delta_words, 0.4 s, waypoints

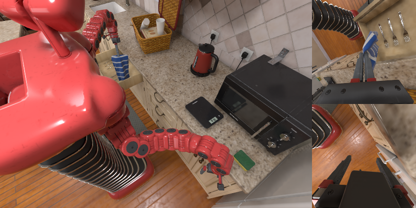R 268 897 162, 0 100 0, 98 0 -21, 80. L -347 744 1062, 8 91 -42, -17 42 89, 3. Camera 1811, -3 81 59, 100 4 0

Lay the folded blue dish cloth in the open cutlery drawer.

R right 0 L right 5 down 46 near 13 close 3
